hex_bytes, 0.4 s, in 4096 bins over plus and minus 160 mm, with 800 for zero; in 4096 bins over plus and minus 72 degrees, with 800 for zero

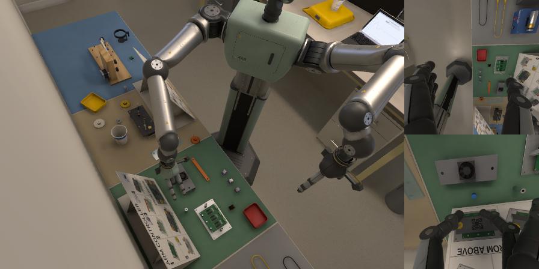R -55 1175 506, 0 100 0, 51 0 -86, 28, tips 0 -24 145, 23 102 129, 0 22 146, -23 103 129. L 459 830 368, 0 100 0, -89 0 -46, 126, tips 0 76 145, 23 -74 147, 0 -74 147, -23 -74 147. Base. Camera 2160, 7 84 53, 100 -8 0

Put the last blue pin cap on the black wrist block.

7FC82480C800800800C678008008008008008008008008008008008008318048198017FD800000800800800800800800800800800800800800802800800
